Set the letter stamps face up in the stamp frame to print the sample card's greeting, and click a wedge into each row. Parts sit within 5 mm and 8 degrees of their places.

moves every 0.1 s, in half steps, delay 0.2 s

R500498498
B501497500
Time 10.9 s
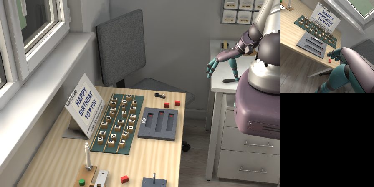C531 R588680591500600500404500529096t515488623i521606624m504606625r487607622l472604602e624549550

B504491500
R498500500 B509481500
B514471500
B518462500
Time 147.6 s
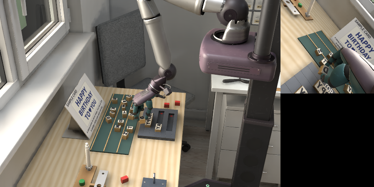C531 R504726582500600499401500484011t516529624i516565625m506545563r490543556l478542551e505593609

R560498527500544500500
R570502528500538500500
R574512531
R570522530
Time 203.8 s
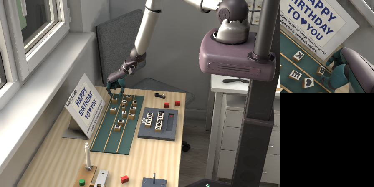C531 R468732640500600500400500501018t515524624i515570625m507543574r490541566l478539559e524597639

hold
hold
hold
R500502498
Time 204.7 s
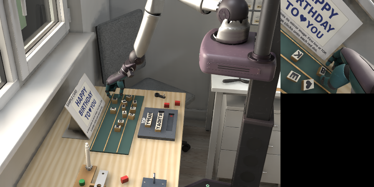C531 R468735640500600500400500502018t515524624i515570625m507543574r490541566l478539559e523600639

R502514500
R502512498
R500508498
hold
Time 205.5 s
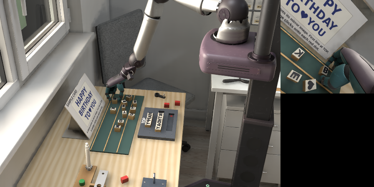C531 R468738640500600500400500502017t515524624i515570625m507543574r490541566l478539559e523603639

Rt500503500i500496500
Rt500503500i500496500
Rt500499500i501500500
Rt500504499i501495499
Rt501510497i502490497m500500497r500500497l501500497
Rt501514496i501487496
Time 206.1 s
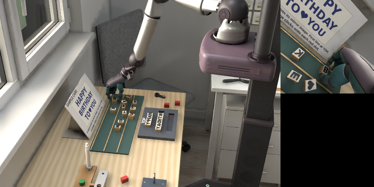C531 R467738640500600500400500502013t515527624i515567625m507544574r490541566l478539559e523603639

Rm500500497
R502498500t501513497i501488497m500500497r500500497l501500498
Ri502488497m500500497l501500498
Rm500500497r499500497l500500498
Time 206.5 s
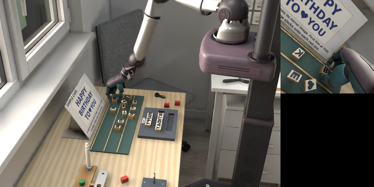C531 R468738640500600500400500502011t515529624i515565625m507544571r491541563l479539556e523603639

Rm500500497r499500497l500500498
hold
Ri502487496m500500497r500501497l500501498
R500490498
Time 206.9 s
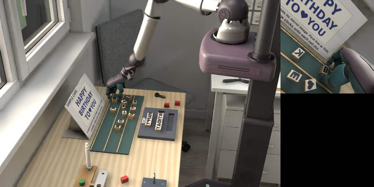C531 R468738640500600500400500502010t515529624i515565625m507544567r490540559l479539554e523603639

R500482498
R500466500m500501498r500501499l500501499
R504454499
R513442494
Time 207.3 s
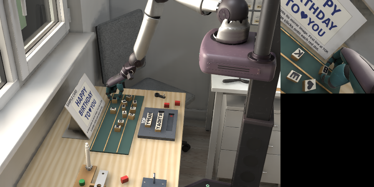C531 R467737640500600500400500502010t515529624i515565625m507544564r490541557l479540552e523601639

R526440488500498500500r500501499l500501499
R538452482500488500500
R546472480498474500500e544476536
R544486479498462500500e563500556
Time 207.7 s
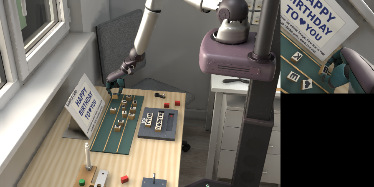C531 R469728639500600500400500501011t515529624i515565625m507545563r490542556l478541551e524592639

R538494482498456500500e571512561
R531496485500452500500e557510546
R529496487500452500500e527504521
R529498487500450500500e495496495
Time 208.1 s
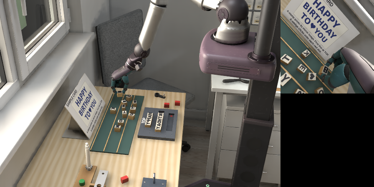C531 R476726636500600500402500482011t515529624i515565625m507545563r490542556l478542551e533592647

R531498485500450500500
R531500485500448500500
R531500483500448500500
R531500483498450500500
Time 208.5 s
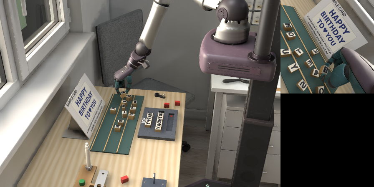C531 R480726635500600500410500456011t515529624i515565625m507545563r490542556l478542551e532591645

R529500485498450498500
R529498487500450498500
R529498487500450498500
R527498486500450500500e479504480
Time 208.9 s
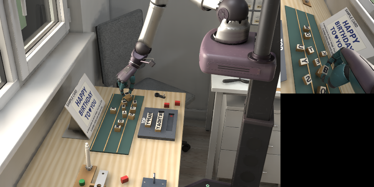C531 R484726632500600500425500433011t515529624i515565625m507545563r490542556l478542551e527591641

R529498487500450500500e481506482
R529498485500450500500e481508482
R529498487500450500500e479506480
R529498485498450500500e477508478
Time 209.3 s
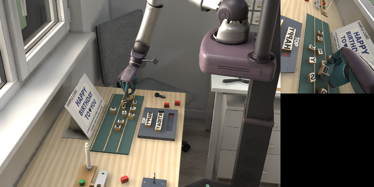C531 R489726630500600500449500414011t515529624i515565625m507545563r490542556l478542551e524591638

R527500484500450500500e479510480
R527500486500450500500
R527500486500450498500
R529500487500450498500
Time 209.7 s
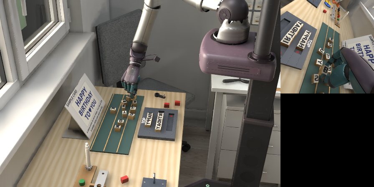C531 R493726628499600500471500404011t515529624i515565625m507545563r490542556l478542551e521592635

R529500485500450498500
R529500485500450500500
R531500487500450500500e465508455
R531500487500450500500e459508444
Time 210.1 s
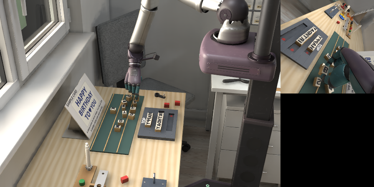C531 R497726626500600500498500400011t515529624i515565625m507545563r490542556l478542551e517593630

R529498485500450500500e454510435
R529498485500450500500e457510434
R529498487500450500500e461506432
R531498487500450498500t502513497e461512430
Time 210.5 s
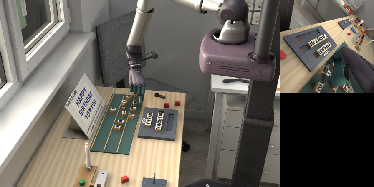C531 R501726624500600500525500403011t515529624i515565625m507545563r490542556l478542551e511594622

R529498487500450498500e464512429
R529500487500450498500e470508436
R529500487500450500500e472510436
R529500487500450500500e474506428
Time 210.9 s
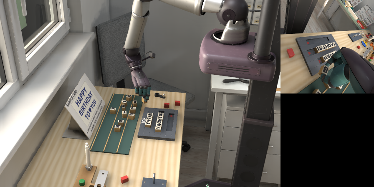C531 R506726622500600500550500413011t516529624i515565625m507545563r490542556l478542551e505595611

R528498489500450500500e473510420
R528496489500448500500e474512414
R529496487500450500500e478510415
R529496487500450500500e481512411
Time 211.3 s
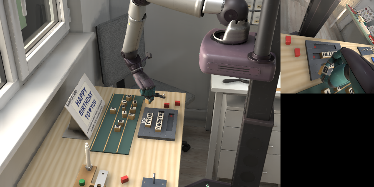C531 R510726620500600500574500433011t516529624i515565625m507545563r490542556l478542551e501596600

R529498487500450500500
R529498487500450500500e488512415
R529498487500450500500e492510417
R531498485500450500500e496506420
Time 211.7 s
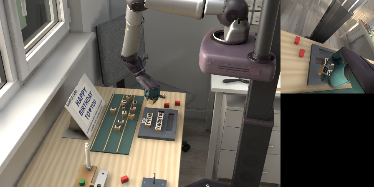C531 R515726618500600500589500455011t516529624i515565625m507545563r490542556l478542551e499597587

R533500485502452500500e498510416
R542508481502462500500e500514427
R546518480502474500500e500522441
R542532483
